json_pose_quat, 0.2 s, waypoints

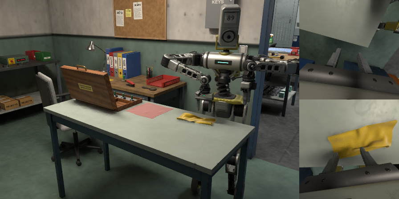R 344 -52 82, 0 -1 -100, 1 -100 1, 64. L 417 218 202, 1 1 -100, -99 13 0, 49. Base. Camera 1953 413 680, -84 -45 -30, -47 88 -1
{"right": {"position": [0.344, -0.052, 0.082], "rotation": [0.004, 1.000, 0.004, -0.002], "gripper": 0.064}, "left": {"position": [0.417, 0.218, 0.202], "rotation": [0.006, -0.658, 0.753, 0.002], "gripper": 0.049}, "base": [0.000, 0.000, 0.000]}

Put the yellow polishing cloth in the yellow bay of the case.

{"right": {"position": [0.340, -0.011, 0.080], "rotation": [0.000, 1.000, 0.000, -0.001]}, "left": {"position": [0.417, 0.217, 0.201]}}
